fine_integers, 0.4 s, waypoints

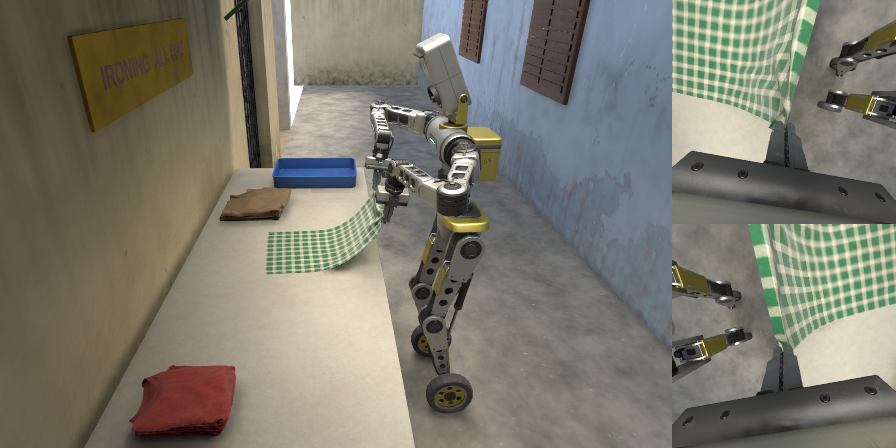R 306 -113 200, 13 17 -98, 99 2 14, 2. L 302 191 201, 14 -17 -98, -99 -1 -14, 2. Base. Camera 537 1656 923, -3 -89 -45, -100 4 -1
30556,-11349,20041,-21598,-22197,-3411,193,30213,19070,20058,21917,-21936,3419,221,0,0,0

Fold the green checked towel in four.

30635,-11355,20014,-21603,-22191,-3394,501,30275,19116,19969,21920,-21947,3449,0,-3144,0,9
